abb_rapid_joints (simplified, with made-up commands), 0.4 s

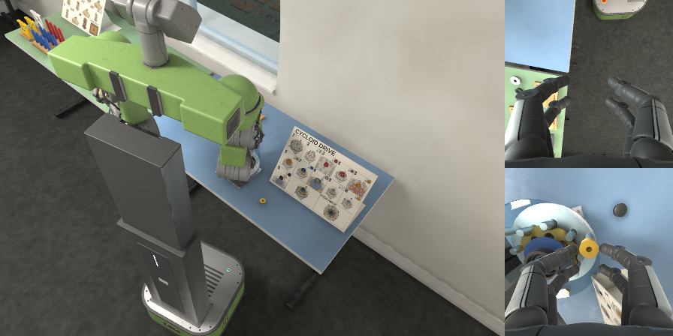R joints -19 -1 59 24 150 98 -165, 511 -50 142, -1 0 -100, 90 -44 0, 32, tips 18 -24 146, 18 24 147, -18 23 147, -18 -24 147. L joints 58 -27 87 57 113 156 51, 281 519 350, 1 0 -100, -100 6 -1, 56, tips 19 36 146, 18 -36 146, -18 -36 146, -18 36 146. Torso joints 847. Base. Camera -586 -561 1462, 57 26 -78, 45 -89 4
T_ROB_R: MoveAbsJ [-18.9,-1.1,58.7,23.7,150.1,97.9,-165.1], v10, fine, tool0;
T_ROB_R: g_MoveTo 31.8;
T_ROB_R: Set_thumb [18.1,-23.9,146.4];
T_ROB_R: Set_index [18.4,23.8,147.0];
T_ROB_R: Set_middle [-18.4,23.4,146.5];
T_ROB_R: Set_ring [-18.4,-23.9,146.7];
T_ROB_L: MoveAbsJ [58.4,-27.2,86.7,56.7,113.3,156.2,51.0], v10, fine, tool0;
T_ROB_L: g_MoveTo 55.8;
T_ROB_L: Set_thumb [18.8,35.9,146.1];
T_ROB_L: Set_index [18.4,-35.8,146.2];
T_ROB_L: Set_middle [-18.4,-36.2,146.4];
T_ROB_L: Set_ring [-18.4,36.1,146.2];
Set_torso [847.5];
Set_base [0.0,0.0,0.0];

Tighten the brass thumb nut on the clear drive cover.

T_ROB_R: MoveAbsJ [-19.1,-0.4,58.0,23.7,150.1,98.0,-163.6], v10, fine, tool0;
T_ROB_R: g_MoveTo 20.4;
T_ROB_R: Set_thumb [18.1,-15.9,146.4];
T_ROB_R: Set_index [18.4,17.8,147.0];
T_ROB_R: Set_middle [-18.4,18.4,146.5];
T_ROB_R: Set_ring [-18.4,-18.9,146.7];
T_ROB_L: g_MoveTo 56.1;
T_ROB_L: Set_thumb [18.8,36.1,146.1];
T_ROB_L: Set_index [18.4,-36.1,146.3];
T_ROB_L: Set_middle [-18.4,-36.5,146.4];
T_ROB_L: Set_ring [-18.4,36.4,146.2];
Set_base [-0.2,0.0,0.0];
